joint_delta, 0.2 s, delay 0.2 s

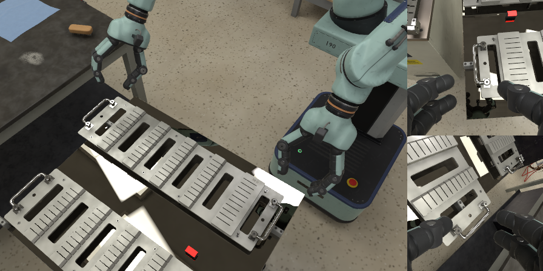R joints 34 38 2 82 18 20 -33, 749 -585 154, 65 0 -76, 64 -54 55, 57, tips 0 -42 177, 15 38 178, -15 38 178. L joints -44 49 -24 99 -49 24 151, 690 -11 157, 51 2 -86, 6 -100 1, 57, tips 0 42 177, 15 -37 178, -15 -37 178. Torso joints 505. Camera 1104 43 852, -43 -36 -83, -63 78 -1

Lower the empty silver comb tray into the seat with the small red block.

R658612714437702398551493t500503500i500499500m500499500 L391638310506609288619493t500497499i500501500m500501500
